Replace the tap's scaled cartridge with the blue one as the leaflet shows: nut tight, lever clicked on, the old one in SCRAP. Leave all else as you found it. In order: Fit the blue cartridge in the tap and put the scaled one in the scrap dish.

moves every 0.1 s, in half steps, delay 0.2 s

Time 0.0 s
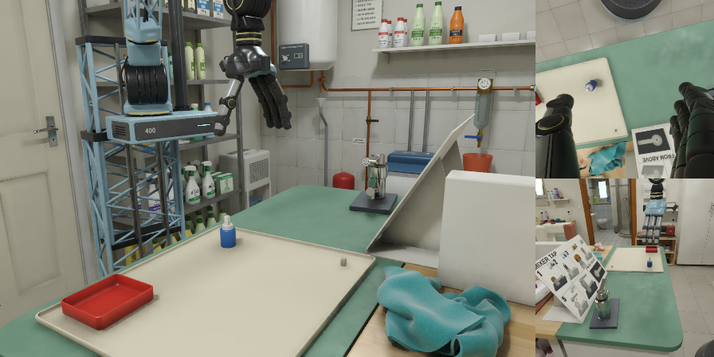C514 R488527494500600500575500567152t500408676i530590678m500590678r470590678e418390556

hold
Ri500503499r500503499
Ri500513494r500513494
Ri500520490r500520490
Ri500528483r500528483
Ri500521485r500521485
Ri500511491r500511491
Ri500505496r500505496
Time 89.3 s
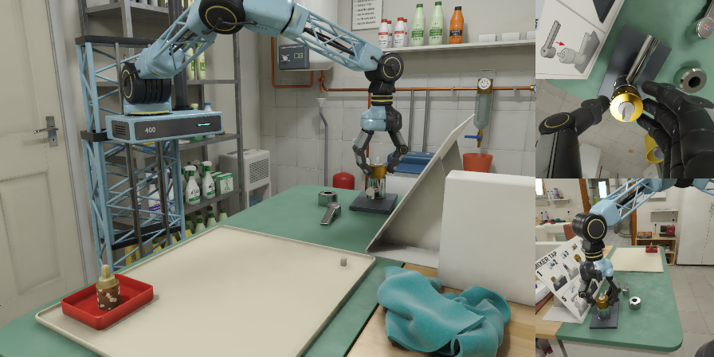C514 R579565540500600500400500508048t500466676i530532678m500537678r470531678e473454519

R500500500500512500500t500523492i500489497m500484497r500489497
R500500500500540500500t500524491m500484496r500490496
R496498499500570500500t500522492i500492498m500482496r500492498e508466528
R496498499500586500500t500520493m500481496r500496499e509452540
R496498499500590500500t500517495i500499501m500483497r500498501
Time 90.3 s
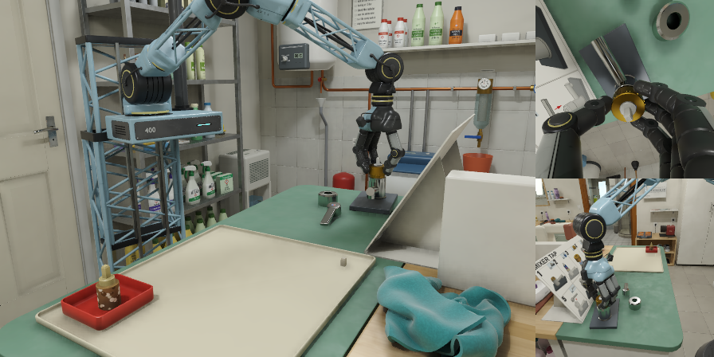C514 R579565540500600500458500591044t500470675i530522676m500538679r470521676e477442531

R497498504500592500500t500505499i500503501
R497498504500592498500m500490498r500502500e507480530
R498500502500592498500t500505498i500502500m500491498e507480530
R497500504500594500500e510480534
R499498504500594500500t500506498
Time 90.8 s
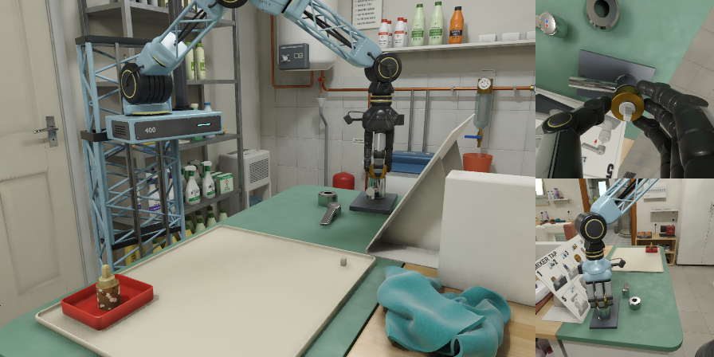C514 R579565540500600500542500591045t500469676i530526677m500537679r470524677e479436540

R500498502500594500500t500510498i500498500m500490498r500498500
R500498502500596500500t500516496i500496499m500488498r500496499
R500498502500596500500t500516495i500495499m500487497r500496499
R502498502500596500500t500513496i500498499m500488497r500498499
R502498502500596500500t500511497m500490498r500501500
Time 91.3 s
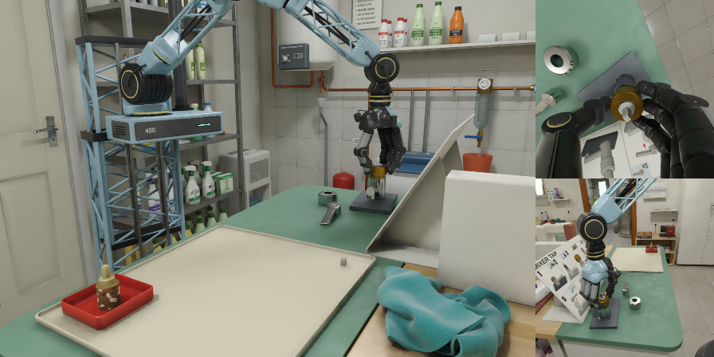C514 R578565540500600500597500525044t500469676i530524677m500536678r470523677e483431550

R504498503498594500500t500508498i500502501
R504498501498594500500i500503501m500491498r500502501
R504500499500596500500t500507498m500490498r500502501
R504500499500596500500e513496533
R502498498498594500500t500508498
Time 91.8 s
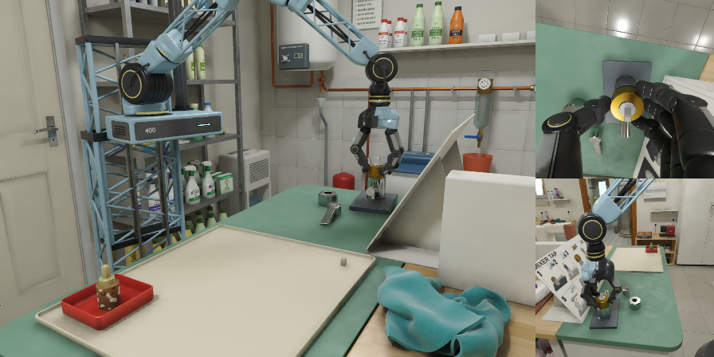C514 R578565541500600500580500440045t500469676i530525677m500537678r470523677e487428562

R502500498498596500500t500510497
R502500498498598500500t500511497i500499500r500499500
R502500498500598500500m500490498
R502500498500600498500t500511497
R503500496498600500500
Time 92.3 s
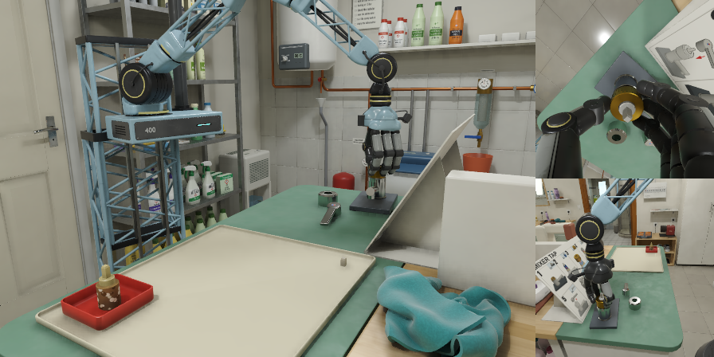C514 R579565541500600500502500400045t500468676i530525677m500536678r470524677e491428572

R501500496498600500500
R501500496498600500500t500509498m500490498
R501500496500598500500i500501500r500501500
R499500496500596500500
R499500496500596500500t500508498
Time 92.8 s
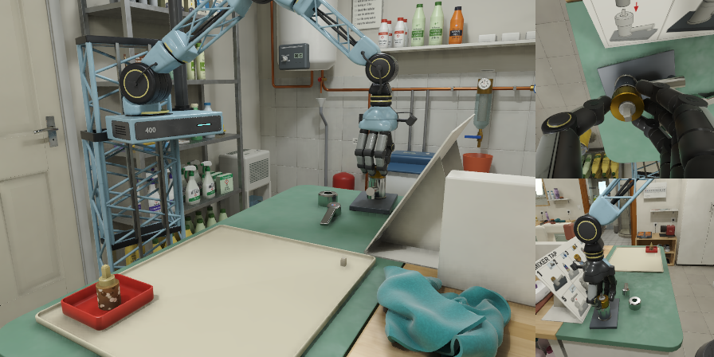C514 R579565541500600500421500439045t500469676i530525677m500536678r470523677e495429584

R499500496500594500500
R499500496500592500500e513512533
R498500498500588502500e511512530
R498502498500582502500e514516537
R498502498500552500500e513512533
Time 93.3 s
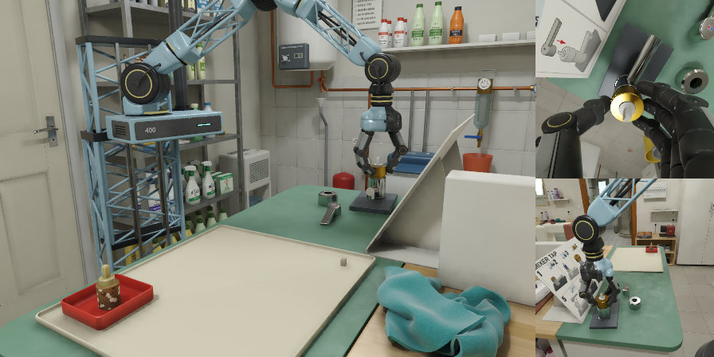C514 R580565540500600500403500522045t500468676i530525677m500536678r470524677e499432593

R498500500498520500500t500509498i500499500m500489498r500499500e505506517
Re501502504
hold
R498500500500498500500t500507498m500491498
R498500500500496500500t500503499m500497499
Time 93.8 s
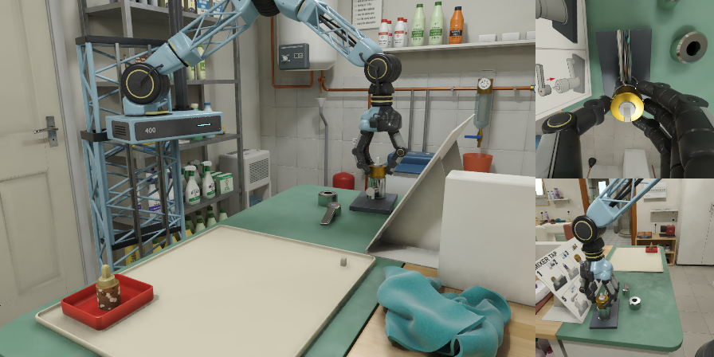C514 R580565540500600499415500552045t500469676i530525677m500537678r470523677e500433597

R498500500500492500500t500499500i500501500m500501500r500501500e505504509
R500500500500490500500e506508513
R502500500500490500500t500499500i500502500m500501500r500502500e506508511
R502500500500490500500t500499500i500502500m500501500r500502500e503504505
R500500500500486500500t500497500i500504500m500502500r500504500e500500498
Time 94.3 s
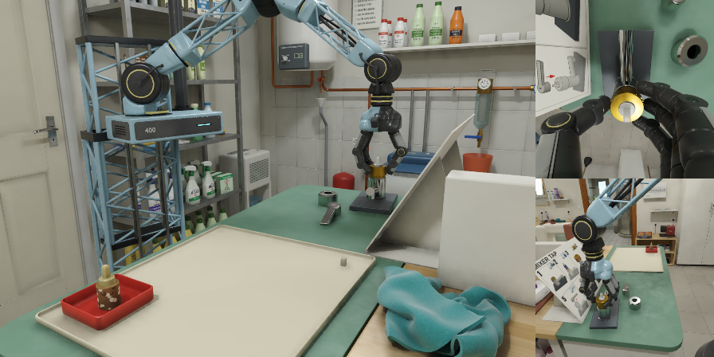C514 R580565540500600500412500547048t500467676i530525677m500538678r470524677e501434599

R500500500500458500500t500494500i500509501m500506500r500509501
R500498500500424500500t500491500i500512501m500509500r500514501
R500498502500406500500t500491500i500512501r500513501
R499498504500404500500t500494500m500503500r500509500
R499498504500404500500m500499500
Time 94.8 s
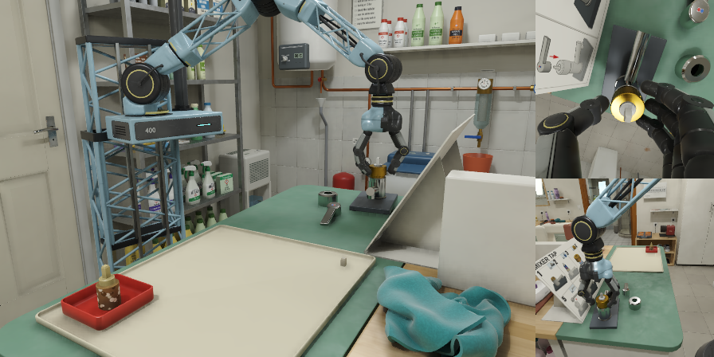C514 R580565540500600499400500507061t500461676i530536678m500545678r470535678e499432594

R498498502500404500500m500498500
R498498502502404500500m500497500r500501500
R498500502502404500500m500497500
R498500502500404500500m500497500
R496500501500404500500m500497500
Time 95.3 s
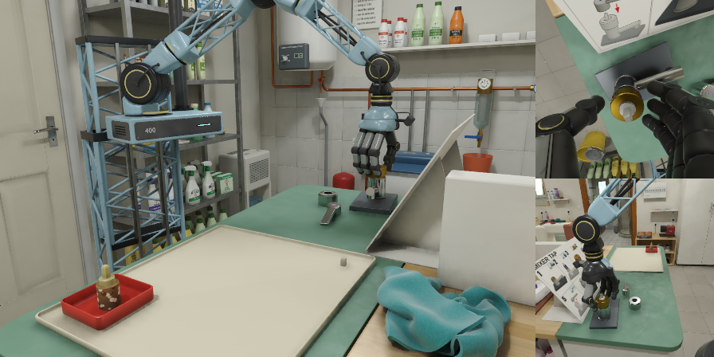C514 R580565541500600500433500426065t500457676i530541678m500545678r470541678e495429584

R496500501500404500500
R496500499500404500500
R496500499502404500500
R496498499502404500500
R498500498500404500500
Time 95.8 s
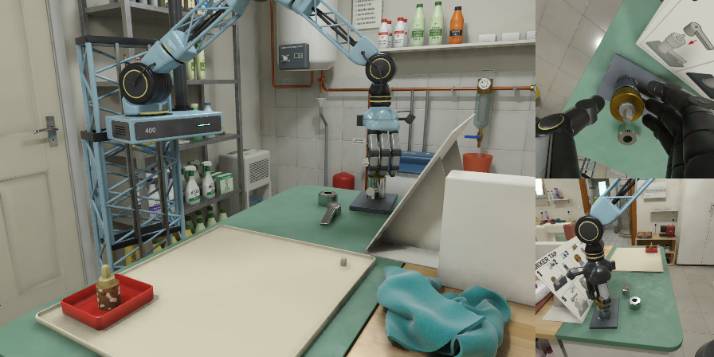C514 R579565541500600499517499402062t500456676i530541678m500542678r470541678e491427573

R498500498500404500500
R498500498500404502500
R496500497500404502500
R498500498502404500500
R499500496502404500500
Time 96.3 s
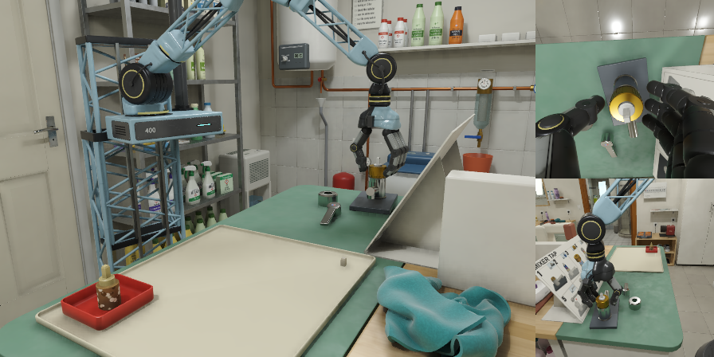C514 R579565541500600499588500453062t500456676i530541678m500542678r470541678e487428563

R499500494500404500500
R500500498500404500500
R500500498500404500500
R501500496500406500500
R501500496500408500500
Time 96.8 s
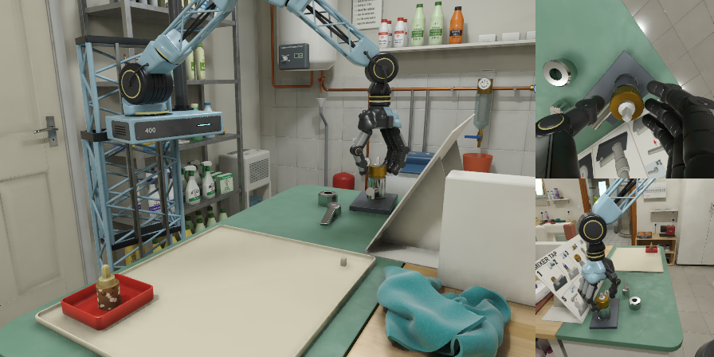C514 R579565540500600499591500541062t500456676i530541678m500542678r470541678e483431551

R502500498500408500500e487522455
R502500498500408502500
R503498496500408502500
R502500500502408500500
R502500500502408500500
